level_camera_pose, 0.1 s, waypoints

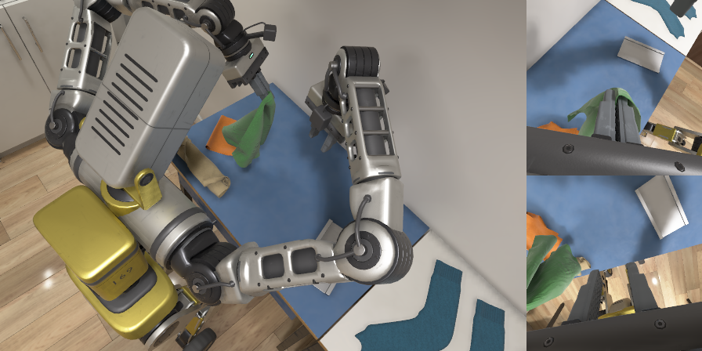R 187 592 460, -2 100 6, 57 6 -82, 31. L 78 614 587, 59 76 -27, -42 0 -91, 2. Base. Camera 1789, 9 85 52, 99 -11 0
R547648365498600506557506418031 L519653397559576473458500409002 B500500500

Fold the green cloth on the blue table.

R550652362490598520575520437031 L519652397556578473454501411003
